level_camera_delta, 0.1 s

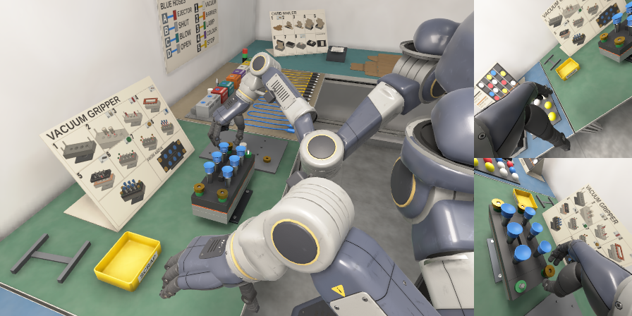R -24 469 748, 0 100 0, -94 0 -33, 37, tips 16 21 125, 24 72 125, 7 73 125, -10 41 65, -21 39 58. L -30 411 248, 0 100 0, 92 0 -40, 96, tips 15 12 123, 21 -106 124, 4 -106 125, -13 -107 122, -28 -104 102. Base. Camera 1411, 0 57 82, 100 0 0

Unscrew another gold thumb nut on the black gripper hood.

R500500499500548500499t499501500i500501500m500500500r500500501l500500501 L500500499 B500500500
